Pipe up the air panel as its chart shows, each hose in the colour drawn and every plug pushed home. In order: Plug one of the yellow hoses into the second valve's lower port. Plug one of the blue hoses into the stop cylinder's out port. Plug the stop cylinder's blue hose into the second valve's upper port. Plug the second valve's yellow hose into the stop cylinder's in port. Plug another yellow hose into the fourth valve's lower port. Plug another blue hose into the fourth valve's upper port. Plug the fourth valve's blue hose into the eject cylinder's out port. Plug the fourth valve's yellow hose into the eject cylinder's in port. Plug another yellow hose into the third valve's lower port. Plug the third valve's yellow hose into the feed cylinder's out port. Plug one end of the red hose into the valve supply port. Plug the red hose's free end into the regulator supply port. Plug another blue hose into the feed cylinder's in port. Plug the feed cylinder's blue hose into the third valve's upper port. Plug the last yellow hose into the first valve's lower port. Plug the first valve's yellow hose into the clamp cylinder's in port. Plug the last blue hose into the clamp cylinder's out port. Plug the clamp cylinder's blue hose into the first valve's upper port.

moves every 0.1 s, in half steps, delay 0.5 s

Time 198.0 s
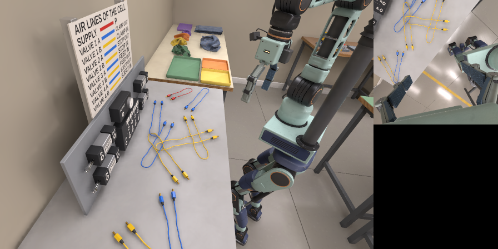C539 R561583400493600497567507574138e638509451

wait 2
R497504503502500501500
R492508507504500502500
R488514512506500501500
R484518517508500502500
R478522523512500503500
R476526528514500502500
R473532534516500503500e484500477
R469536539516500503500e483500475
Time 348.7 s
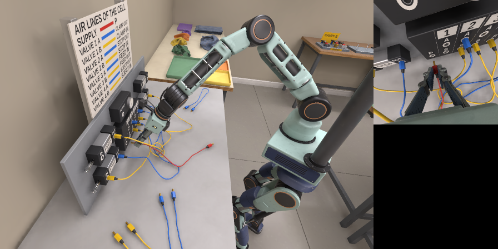C539 R457654409448585505509500600014e559543436

hold
R502500498
hold
hold
hold
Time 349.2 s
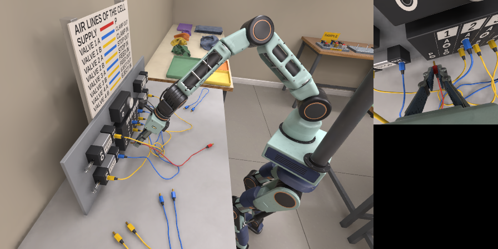C539 R457654409447585505509500600014e559543435

R490502501
R482504500
R480504500
R482502502
R484498502
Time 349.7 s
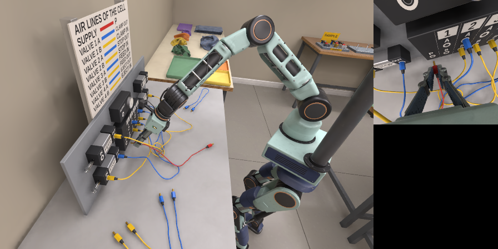C539 R457654409447585505509500600014e559542435

R484500502
R484498502
R482498502500500502500
R478498502500500504500
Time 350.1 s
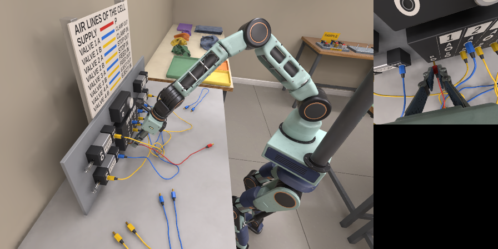C539 R453654409447585505509500600014e557546436

R480496504
R478496504501500506500
R476496505
R480496504
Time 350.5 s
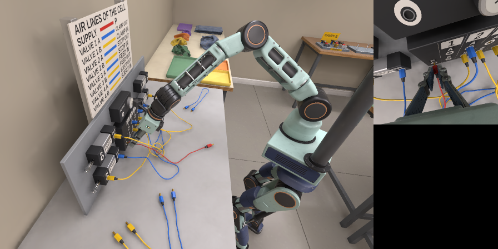C539 R451654409448585505510500600014e556547436

R482496504
hold
hold
R490498503
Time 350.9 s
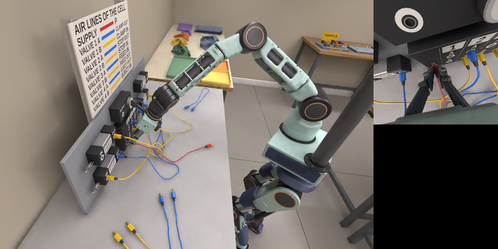C539 R449654409447585505510500600014e555549436

R498498500
R500498500e504494502
R498498502500500502511
R498498502
hold
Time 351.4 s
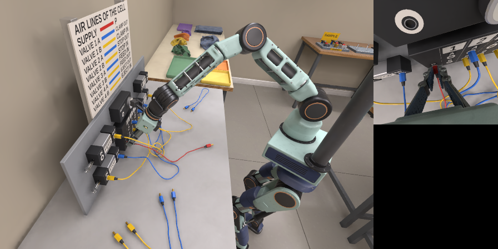C539 R449654409447585505510500600014e554549436

hold
R502498498
R514482497
R532464497500498500500
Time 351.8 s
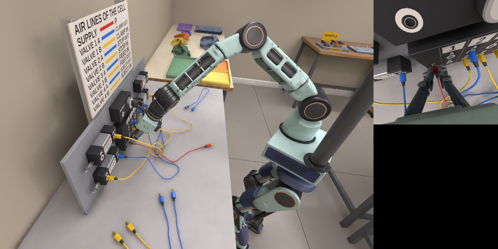C539 R449654410446584505510500599019e555548436

R554448496500490498500
R568444499499482494500
R561464504501476492500
R549486505501468490500
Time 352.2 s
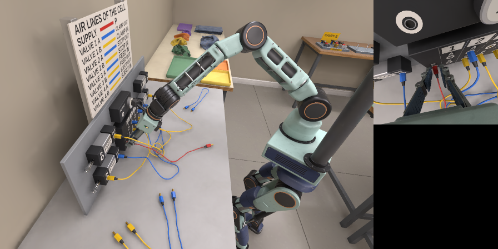C539 R449654409446584505510500600025e555548436

R547502505500458486500
R553506508502446484500
R559506510502440486500e521546604
R559504510503438488500
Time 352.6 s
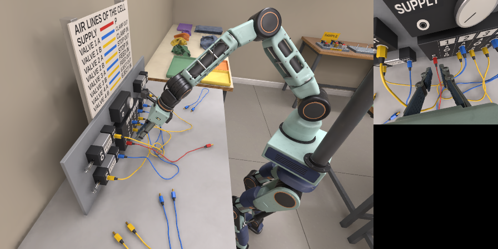C539 R461643409447585500501500600025e564538439

R562504511505434487500
R559504510507434487500
R557506510505436489500
R555506510505436493500
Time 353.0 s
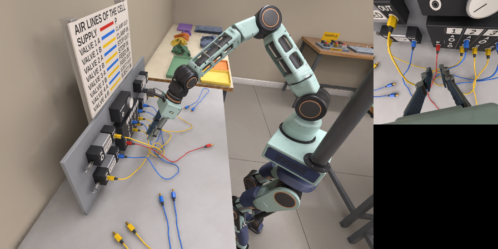C539 R472643410457589486468499595025e570538454

R556504512506434495500e505546542
R553504510506434495500
R551506511504434496500
R547504511504436498500
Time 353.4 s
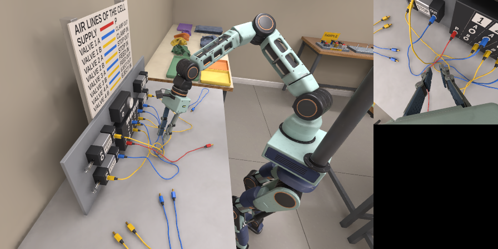C539 R486643413476593473424500565025e575550474

R547504511502436498500
R545504511500436498500e496534515
R543504511500436498500e493534513
R541504510498436498500e491530509
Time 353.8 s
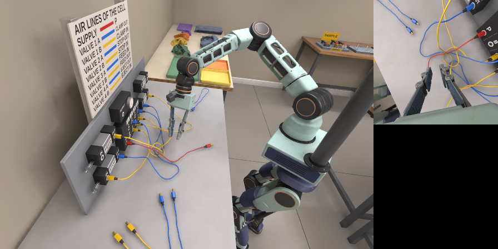C539 R497644415491595470404499527025e576556480

R539504508496436498500e486528503
R535504510496438496500e484528500
R533502510495436494500e479528494
R533502510495436492500e475528491
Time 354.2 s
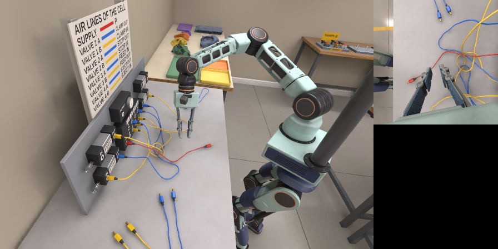C539 R507645417506595470402500480025e577563484

R531504509495436490500
R531504511495436490500
R531504511495436490500
R529502511497438490500
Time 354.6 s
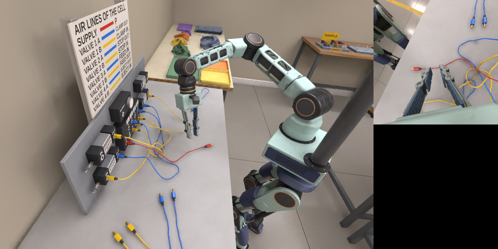C539 R515646420521594474423500437025e575569486

R529502511499438488500e474486469
R529502511501438488500e476468460
R529502511501436488500e478466460
R529506511501438490500
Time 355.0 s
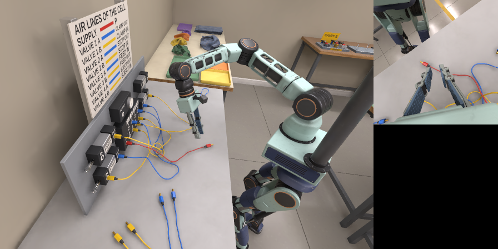C539 R522646422537591484461500408025e569574483

R523528510501448492500
R517550506503462494500
R508552503502480496500
R504542502
